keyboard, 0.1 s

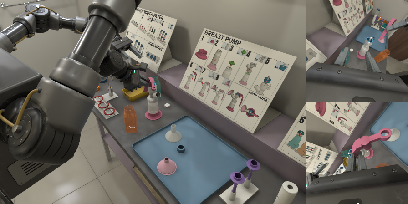R -55 468 776, 52 69 51, 11 53 -84, 8. L -116 468 1016, 70 47 -54, -61 0 -79, 51. Base. Camera 710, -3 59 81, 100 6 0

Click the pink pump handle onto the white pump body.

R> a4 f1 w9 k2 q3 l2 x8
